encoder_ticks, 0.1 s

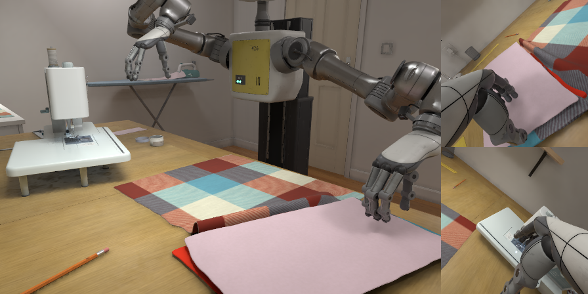R joints 100 31 -66 87 -113 91 -105, 619 78 270, 0 0 -100, 100 0 0, 104, tips 9 -10 133, 25 112 135, 7 113 135, -11 113 131. L joints 12 68 17 66 81 -76 -40, 520 777 52, 1 0 -100, -97 24 -1, 64, tips 12 -11 134, 25 -91 136, 6 -91 135, -11 -92 131. Torso joints 605. Camera 1134 1018 324, -62 -74 -26, -77 64 0
3183,2400,1302,3037,757,3086,852,104,9,-10,133,25,112,135,7,113,135,-11,113,131,2189,2821,2242,2797,2973,1180,1596,64,12,-11,134,25,-91,136,6,-91,135,-11,-92,131,605

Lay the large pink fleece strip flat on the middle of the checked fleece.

3183,2400,1302,3037,757,3086,853,104,9,-10,133,25,112,135,7,113,135,-11,113,131,2194,2809,2234,2782,2967,1192,1582,64,12,-10,134,25,-91,136,6,-92,135,-11,-92,131,605
